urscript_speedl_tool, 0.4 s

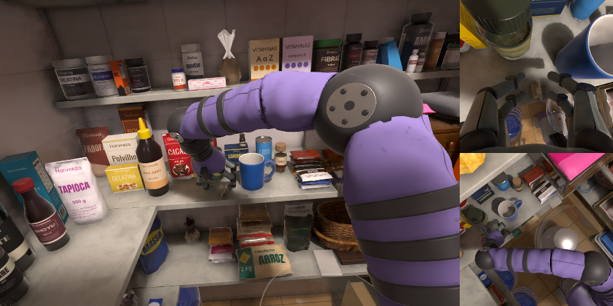R -53 363 549, 22 88 42, 97 -16 -16, 35, tips 18 -25 147, 18 26 146, -18 26 146, -18 -26 146. Camera 1454, -3 44 90, 100 7 0

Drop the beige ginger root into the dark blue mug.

speedl(in_tool([-0.001, 0.000, 0.034, 0.00, 0.00, 0.00]), a=5)
rq_move(234)
set_thumb([0.000, 0.016, 0.000])
set_index([0.000, -0.014, 0.000])
set_middle([0.000, 0.003, 0.001])
set_ring([0.000, -0.005, 0.001])
